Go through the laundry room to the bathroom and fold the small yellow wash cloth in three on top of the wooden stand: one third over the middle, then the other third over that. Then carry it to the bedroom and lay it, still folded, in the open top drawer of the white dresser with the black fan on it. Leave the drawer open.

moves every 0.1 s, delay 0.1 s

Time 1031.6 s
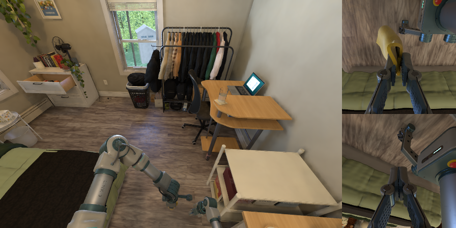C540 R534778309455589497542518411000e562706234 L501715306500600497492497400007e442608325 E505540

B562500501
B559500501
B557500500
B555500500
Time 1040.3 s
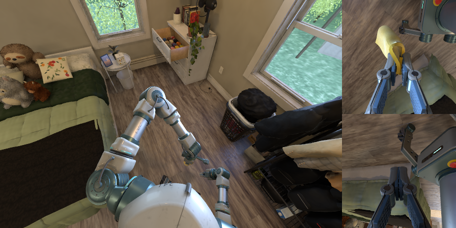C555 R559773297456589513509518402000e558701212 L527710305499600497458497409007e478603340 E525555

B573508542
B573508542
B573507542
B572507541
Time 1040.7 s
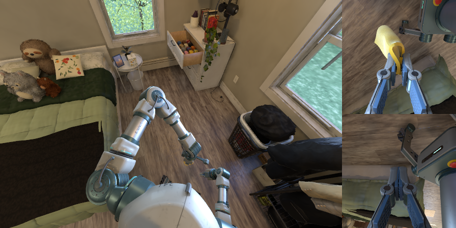C555 R559773296456589513509518402000e558701212 L527710305499600497458497409007e478603340 E525555

B569507540
B566507539
B564506537
B560505534
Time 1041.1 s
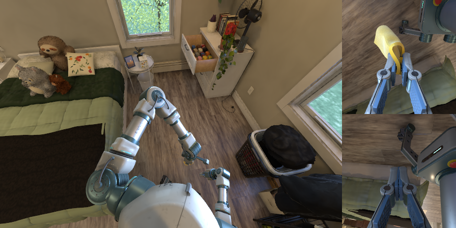C555 R559773296456589513509518402000e558701212 L527710304499600497458497409007e478603340 E525555

B555505532
B550505529
B545504526
B539503523
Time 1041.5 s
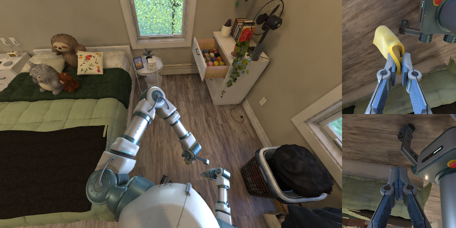C555 R559773296456589512509518402000e559701213 L527710304499600497458497409007e478603340 E525555

B533503519
B527502515
B520501511
B512501507
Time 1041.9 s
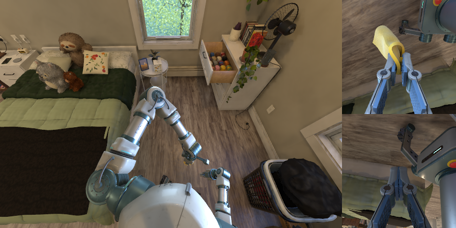C555 R560773295456589512509518402000e560701214 L527710304499600497458497409007e479603341 E525555

B506501504
B504501500
B507503498
B513506496
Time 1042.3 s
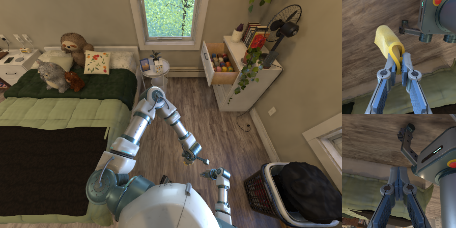C555 R560773296457589513509518402000e561701216 L527710305499600497458497409007e479603343 E525555

B519509494
B526512492
B532514490
B537517488
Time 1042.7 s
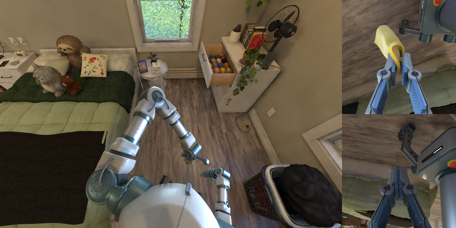C555 R559773297456589513509519402000e560701216 L527710305499600497458497409007e477604342 E525555

B542519487
B548520486
B552522485
B556524483
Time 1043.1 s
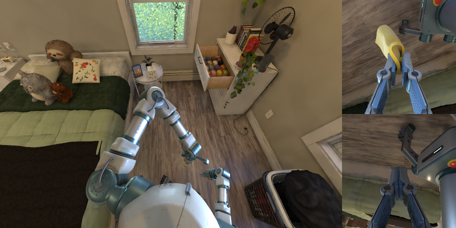C555 R560773297457589513509519402000e560701214 L527710305499600497458497409007e478603340 E525555

B559526482
B562527481
B564528481
B566528480
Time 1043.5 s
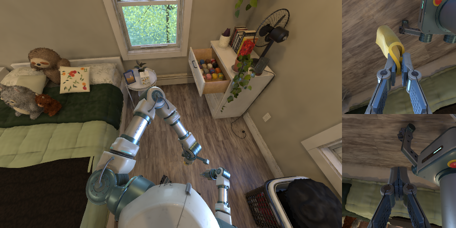C555 R560773296456589513509518402000e560701213 L527710305499600497458497409007e478603339 E525555

B567528480
B568529480
B568529480
B567529480
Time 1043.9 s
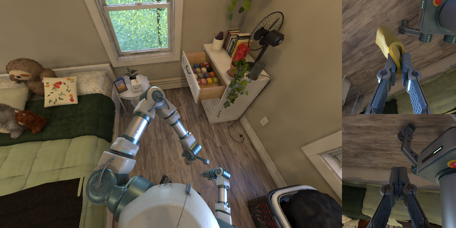C555 R560773296456589513509518402000e561701213 L527710304499600497459497409007e478603339 E525555

L499499499500501500500 B566528480
B564527480
B561526481
B558526483
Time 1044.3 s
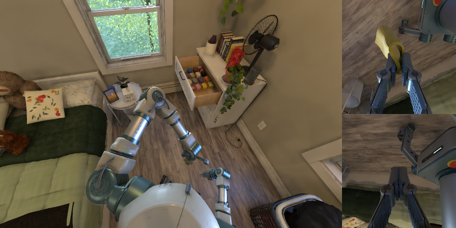C555 R560773296457589513509518402000e561701213 L528710304499600497458497409007e479604338 E525555

B555524484
B551522485
B546520486
B541518487
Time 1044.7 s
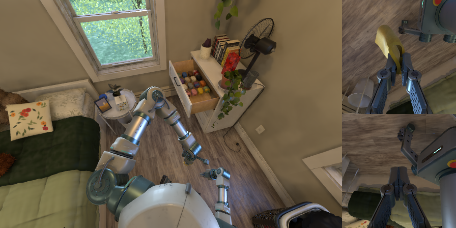C555 R560773295457589512509518402000e561701213 L528710304499600497458496409007e479603339 E525555

B536516489
B530513491
B524511493
B518508494
